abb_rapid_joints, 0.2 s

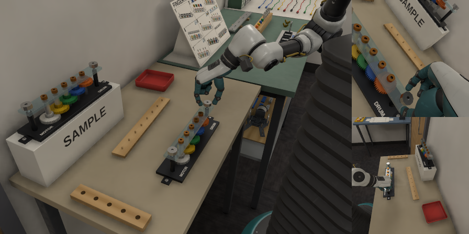R joints -26 22 125 -6 -70 45, 307 -346 93, 0 0 -100, 87 -49 0, 17, tips 12 23 124, 19 67 126, 7 44 73, -10 40 66, -21 40 60. Torso joints 450. Base. Camera 766 300 608, -38 -71 -59, -88 47 0
MoveAbsJ [-26.2,22.2,125.1,-5.8,-69.7,45.1], vmax, fine, tool0;
g_MoveTo 17.3;
Set_thumb [11.8,23.2,124.3];
Set_index [19.5,67.2,125.6];
Set_middle [6.6,43.7,73.4];
Set_ring [-9.8,40.4,65.9];
Set_little [-21.2,39.6,59.9];
Set_torso [450.3];
Set_base [0.0,0.0,0.0];

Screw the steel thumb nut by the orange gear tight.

g_MoveTo 7.5;
Set_thumb [-3.2,31.2,124.3];
Set_index [32.5,59.2,125.6];
Set_middle [6.6,43.7,72.7];
Set_little [-21.0,39.6,60.0];
